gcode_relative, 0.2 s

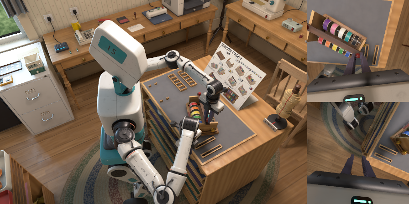R 340 -271 193, 0 0 -100, 79 61 0, 32. L 510 -50 164, -1 0 -100, 58 -82 -1, 18. Base. Camera 174 -797 1212, 3 66 -75, 99 -11 -6

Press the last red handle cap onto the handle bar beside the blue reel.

T2 G91 G1 X0.2 Y0.0 Z-4.2 A0.0 B-0.1 C1.2 S0.0
